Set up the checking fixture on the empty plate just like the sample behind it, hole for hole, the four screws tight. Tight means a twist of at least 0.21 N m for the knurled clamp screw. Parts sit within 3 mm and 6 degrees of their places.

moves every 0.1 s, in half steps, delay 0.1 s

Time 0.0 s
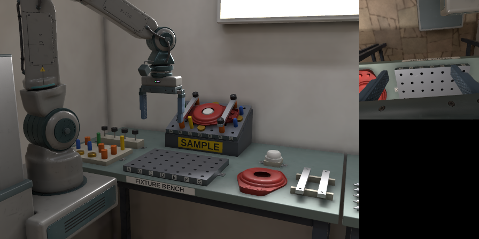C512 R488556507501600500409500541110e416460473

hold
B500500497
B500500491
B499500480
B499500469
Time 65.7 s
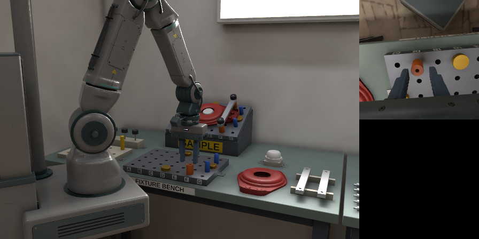C512 R507595530500600500410500543037e470465491

R411486548
R403492551
R403494551
R405496553
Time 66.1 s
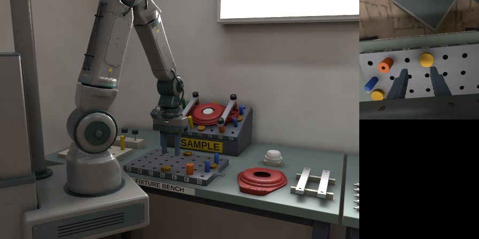C512 R489593540501600500410500543038e462463494

R403498554
R402500552
R402500552
R403502554
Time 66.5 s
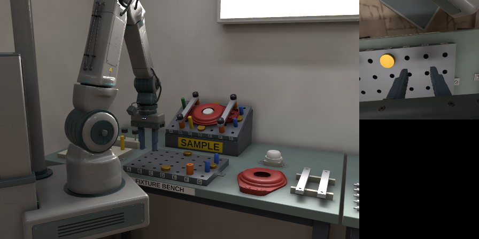C512 R469592551500600500410500543038e458464499

R403502554
R403504554
R405504553
R408506550e493516552
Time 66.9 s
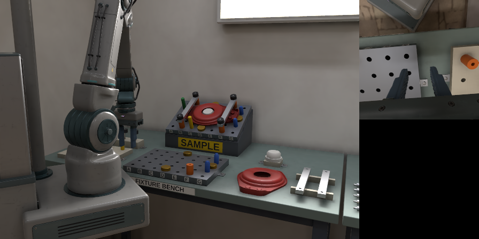C512 R449593562500600500410500543038e455466508

R413510547
R427514539
R444516529
R469518518
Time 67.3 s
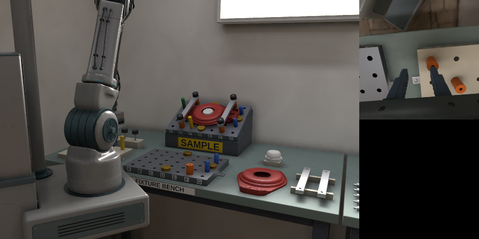C512 R431596571500600500410500543038e453470518

R486516508
R497512502
hold
hold
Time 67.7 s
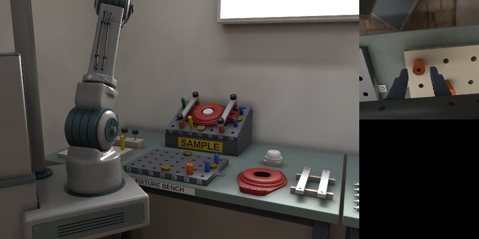C512 R429598573500600500410500543038e453471521

hold
R500510500
R500524500
R499532498
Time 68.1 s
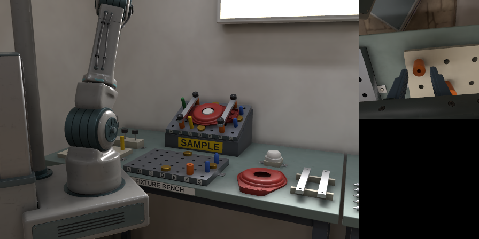C512 R429601573500600500410500543038e453472523

R500530497
R500524500
R500518500
R500510500
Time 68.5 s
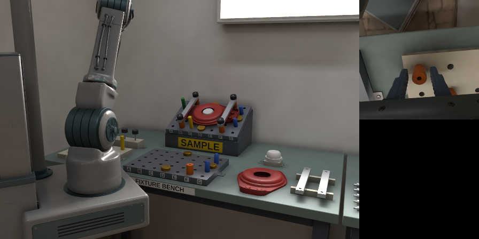C512 R429606572500600500410500543038e452475527

R500504500
hold
hold
R500500500500500500462
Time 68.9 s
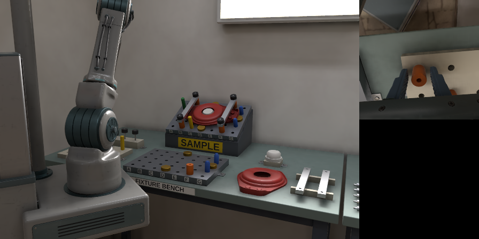C512 R429606573500600500410500543038e452475527

hold
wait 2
R502498499
R502492499
R500486500
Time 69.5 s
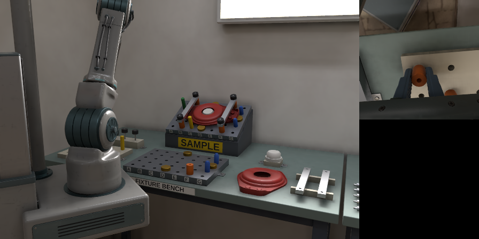C512 R429606572500600500410500543023e452475527

R500476500
R503470500
R519466496500500497500
R543468491499500496500
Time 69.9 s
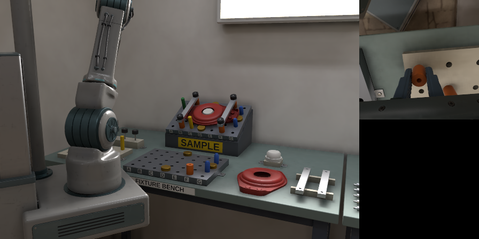C512 R430600572500600501410500543023e453472522

R573476481497500492500
R596484472494500492500
R605492458495500489500
R604498446495500489500
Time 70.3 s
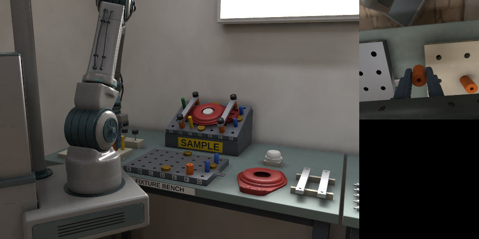C512 R448597567506600498410506543023e456469514

R594502431493500488500
R582506425495500489500
R564512431496500491500
R546518444497500492500
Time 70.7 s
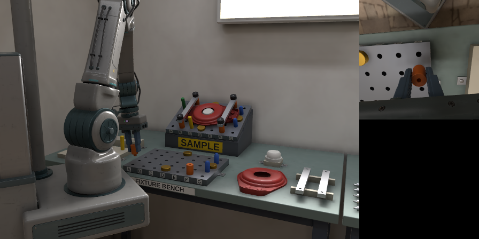C512 R465598553513599495411514543023e457466507

R525522467496500495500
R511520485498500497500
R502512496
hold
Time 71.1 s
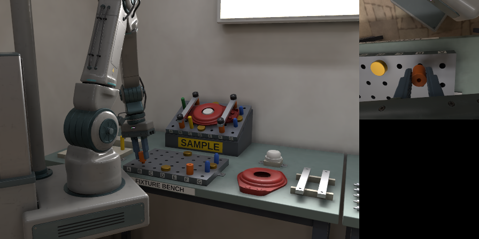C512 R468602548515599493411517543023e458467509

R500500500
hold
hold
hold
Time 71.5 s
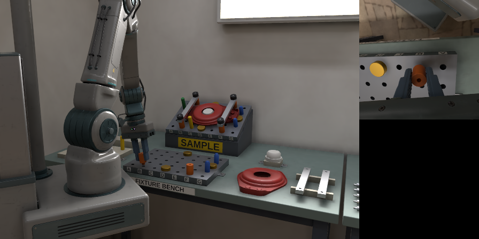C512 R468602548515599493411517543023e458467509

R500504500
R500508500
R500510500
R500508500
